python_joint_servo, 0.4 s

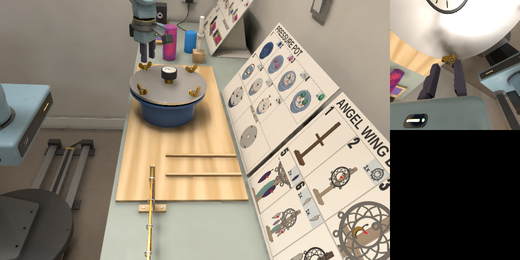R joints 19 30 46 107 -44 64 -126, 514 118 163, 0 0 -100, -54 -84 0, 30. Torso joints 447. Base. Camera 565 -737 549, 11 79 -60, 99 -8 8
arm.servo_j([0.331, 0.525, 0.804, 1.864, -0.763, 1.112, -2.195])
arm.gripper.move(0.030)
torso.move(0.447)
base.move(0.000, 0.000, 0.000)

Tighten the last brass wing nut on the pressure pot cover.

arm.servo_j([0.393, 0.569, 0.908, 1.871, -0.854, 1.137, -2.674])
